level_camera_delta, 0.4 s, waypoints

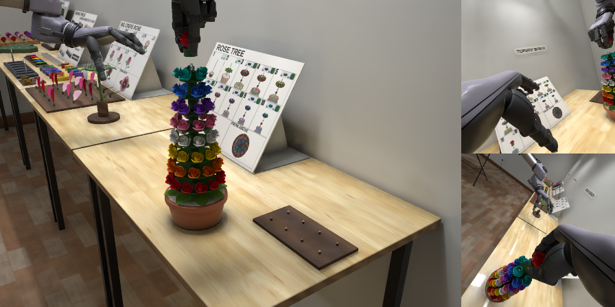R -73 115 759, -1 100 0, -43 0 90, 17, tips 15 29 124, 22 60 126, 5 62 125, -12 43 56, -28 40 51. L -284 210 1095, 59 75 -31, -81 56 -17, 96, tips 15 12 123, 26 -105 124, 5 -106 125, -16 -106 122, -40 -102 103. Base. Camera 468, 0 39 92, 100 0 0

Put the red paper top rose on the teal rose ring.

R499507502499477500485t501509498i500495499m500497499r500500500l500500500 L500500500500500500500t500500500i500500500m500500500
